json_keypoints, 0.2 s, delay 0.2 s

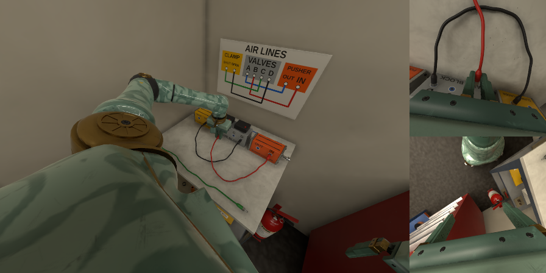R 389 -134 185, 0 0 -100, 0 100 0, 110. L 422 477 72, 11 5 -99, -41 91 0, 14. Base. Head 59 45. Camera 86 70 586, 37 61 -70, 85 -52 0
{"right": {"points": [388.7, -133.9, 305.0, 388.6, -198.9, 185.1, 388.6, -68.9, 185.0]}, "left": {"points": [408.9, 471.3, 191.0, 414.8, 492.4, 71.8, 428.7, 461.8, 71.8]}, "base": [0.0, 0.0, 0.000], "head": [1.024, 0.781]}

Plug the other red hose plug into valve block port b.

{"right": {"points": [389.0, -133.9, 305.2, 388.9, -198.9, 185.2, 388.8, -68.9, 185.2]}, "left": {"points": [436.3, 479.8, 176.2, 446.7, 494.7, 57.1, 453.3, 475.4, 57.0]}, "base": [-0.1, -0.1, 0.000], "head": [1.023, 0.780]}
